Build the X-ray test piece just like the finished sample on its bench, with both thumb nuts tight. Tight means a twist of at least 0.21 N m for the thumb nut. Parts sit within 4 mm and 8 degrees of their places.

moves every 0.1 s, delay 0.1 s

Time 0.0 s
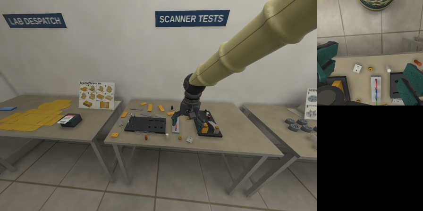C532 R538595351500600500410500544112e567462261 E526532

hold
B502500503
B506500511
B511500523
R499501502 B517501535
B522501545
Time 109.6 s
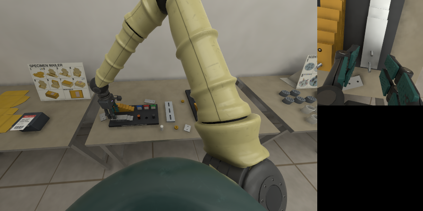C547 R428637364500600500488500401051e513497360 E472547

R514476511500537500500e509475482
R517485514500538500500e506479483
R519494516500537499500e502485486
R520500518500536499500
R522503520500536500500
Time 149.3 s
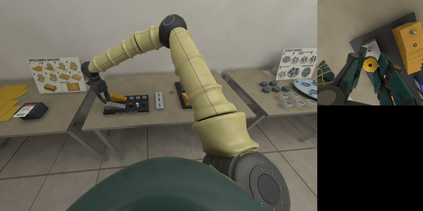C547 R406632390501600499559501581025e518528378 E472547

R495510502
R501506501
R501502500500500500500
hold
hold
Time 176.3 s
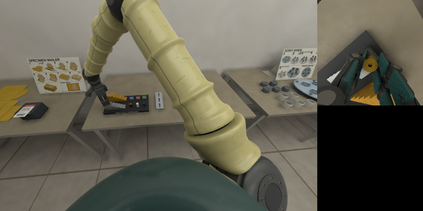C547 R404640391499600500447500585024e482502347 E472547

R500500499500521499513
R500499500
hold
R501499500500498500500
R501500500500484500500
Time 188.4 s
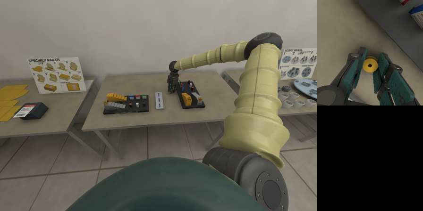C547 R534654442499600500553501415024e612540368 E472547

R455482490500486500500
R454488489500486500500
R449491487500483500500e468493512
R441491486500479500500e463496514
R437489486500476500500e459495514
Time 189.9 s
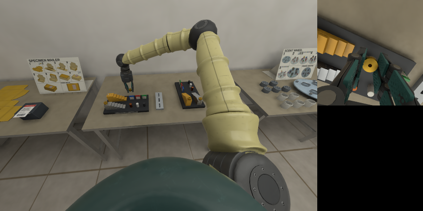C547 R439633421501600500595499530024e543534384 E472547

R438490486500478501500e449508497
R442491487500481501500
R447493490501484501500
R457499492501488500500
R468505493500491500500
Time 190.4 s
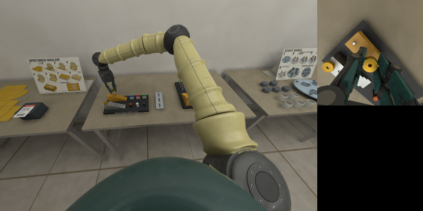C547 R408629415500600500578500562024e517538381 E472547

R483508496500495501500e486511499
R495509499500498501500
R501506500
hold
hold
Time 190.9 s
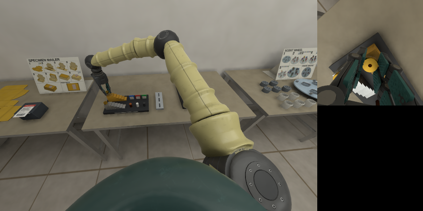C547 R402632414500600500574500567024e513541381 E472547

hold
hold
hold
R500499500
R500499501
hold
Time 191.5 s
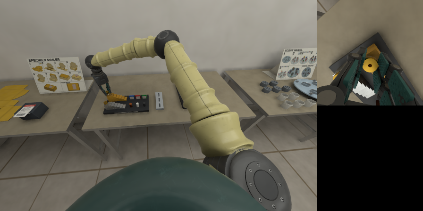C547 R402632414500600500574500567024e513541381 E472547

hold
hold
R501501499
R501503499
R501505500
R500506500
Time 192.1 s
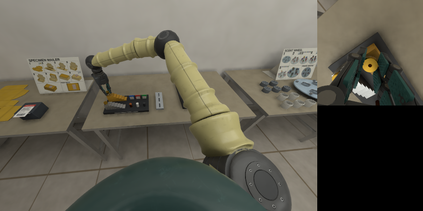C547 R402633414500600500574500567024e513541381 E472547

R500505500
hold
hold
hold
R500501500
R501503500500503500500
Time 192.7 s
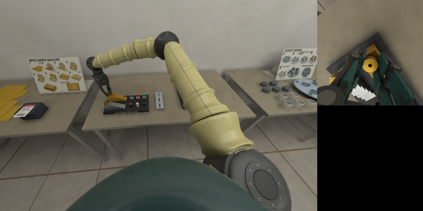C547 R402635414500600500574500567024e513542382 E472547

R501503499500518500500
R501500499500535499500
R501501499500547499500
R501501500500552500500
R501501500500554499500
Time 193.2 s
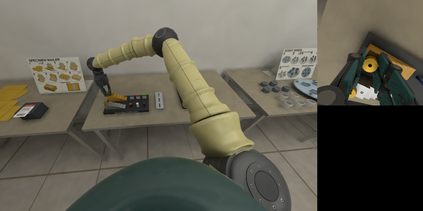C547 R402636414499600500598501519024e511538380 E472547

R501501499500554499500e491485492
R501501499500554500500
R501501499500554499500
R501501499500554499500e489486490
R501501499500556500500
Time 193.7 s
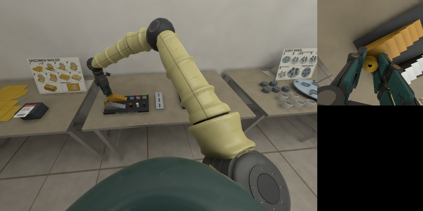C547 R402636414499600500569501428024e506530376 E472547

R501501499500556500500
R502501499500556499500e486485487
R501501499499557499500
R501501499499557500500
R501501498500557499500
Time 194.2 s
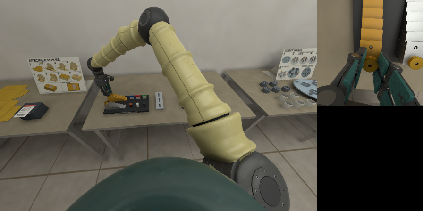C547 R403636414499600500472500404024e499522369 E472547

R501501498500558499500e482486483
R501501498499559499500
R502501498499559500500
R501501498500559500500
R501501498500559499500e477490478
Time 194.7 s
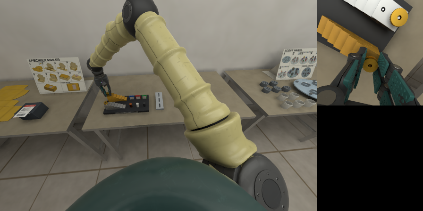C547 R402636414499600500402499479024e489514360 E472547

R501501498499559499500
R502501498499559500500
R502501498500560499500
R502501498500560499500e475496476
R501501498500557499500
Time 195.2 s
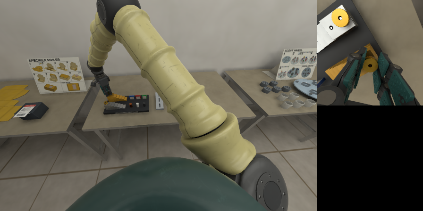C547 R402636414499600500438499578024e477510348 E472547

R501500498500547499500e482500482
R501501498500535499514
R501501499499519500513
hold
R500499499
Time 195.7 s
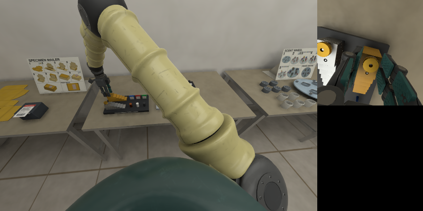C547 R403636414499600500497500600037e469509341 E472547

R500499499500495499500
R500499499500480499500e509499509
R500500500500464500500
R501500501500452500500
R501500500500445500500
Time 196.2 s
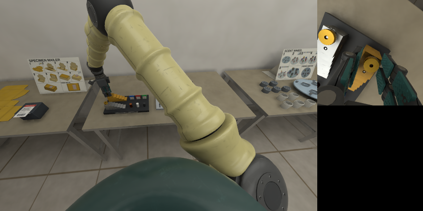C547 R403637414500600500461500592037e472509344 E472547

R500499499500443500500e525505524
R500500500500443500500
R501500501500443500500
R500499500500443500500
R499500498500442500500e523512523
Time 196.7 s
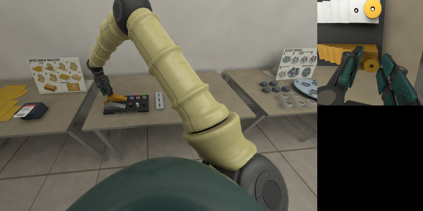C547 R403636414500600501401500510037e484512355 E472547

R499500499500442500500
R501500501500443500500
R501500500500443500500
R500500499500443500500e519517519
R499501499500443500500
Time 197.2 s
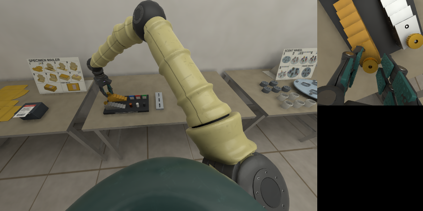C547 R403636414500600501444500417037e496518366 E472547

R500501501500443499500
R500500500500443499500e514517514
R500499499500444500500
R500500500500445500500
R500500500500445500500e511516511
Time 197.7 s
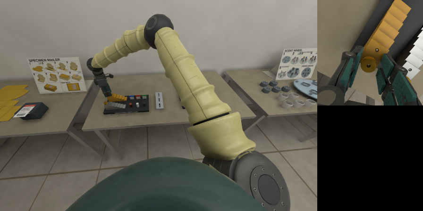C547 R403636414500600501544501410037e504527374 E472547

R499501499500445500500
R499500499500446500500
R500500499500446500500e509516509
R500500499500445500500
R500501500500445500500
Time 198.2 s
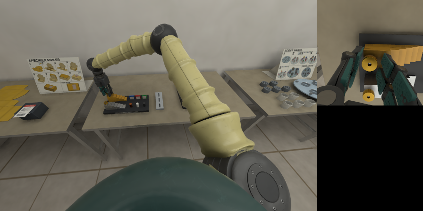C547 R403636414500600501600500490037e509535379 E472547

R500500500500446500500e506515507
R499499499500447499500e511528511
R500500500500452500500e513537514
R500501501500461500500e511530510
R500500501500474500500
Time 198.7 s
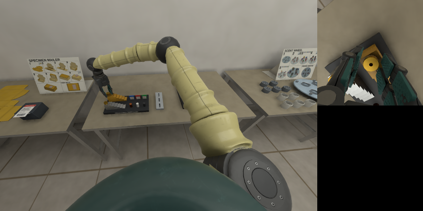C547 R403636414500600500566500575037e515547383 E472547

R499499499500488500500
hold
hold
hold
R500500500500500500495
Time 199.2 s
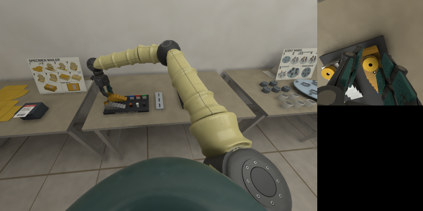C547 R402636414500600500552500585037e516551384 E472547

hold
hold
hold
R500500500500500500468
hold
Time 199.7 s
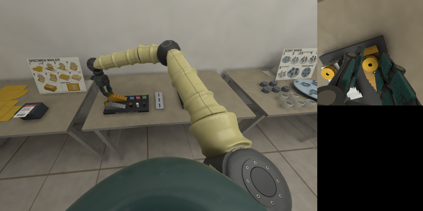C547 R402636414500600500552500585029e516551384 E472547

hold
hold
R500500499500510500500
R500500499500527500500e499497499
R500500499500541500500e493482494
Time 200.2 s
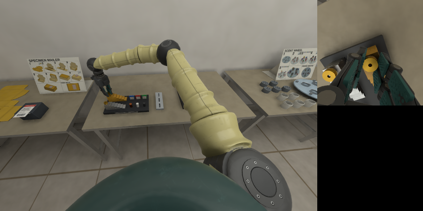C547 R402636414500600500561500579025e516551384 E472547

R500500499500548500500e488471490
R500500500500551500500
R500500500500552499500
R501500500500552500500
R501500500500553500500e494486494
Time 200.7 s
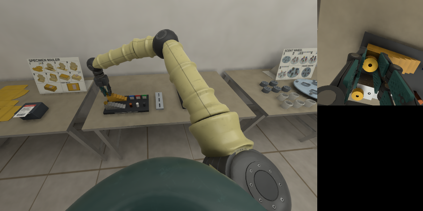C547 R402636414500600500600500500024e511540381 E472547

R501500500500555499500
R501500500500555499500e492488493
R501500500500555500500
R501500500500555500500
R501500500500555499500e489485490
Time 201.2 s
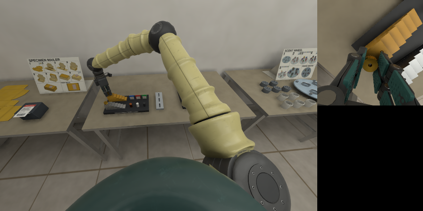C547 R402636414499600500544501410024e506531376 E472547

R502500499500555499500
R502500499500555499500
R502499499500555500500e487485488
R502499499500556500500
R502499499499557500500
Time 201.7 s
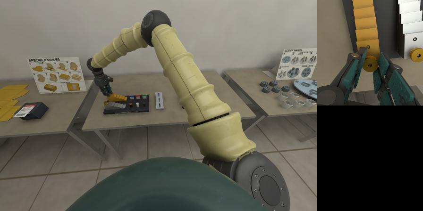C547 R403636414499600501455500411024e502524371 E472547

R502499499499558499500e483485485
R502499499499558499500
R501499498499558499500
R501499498500557499500e480487480
R501499498500557500500
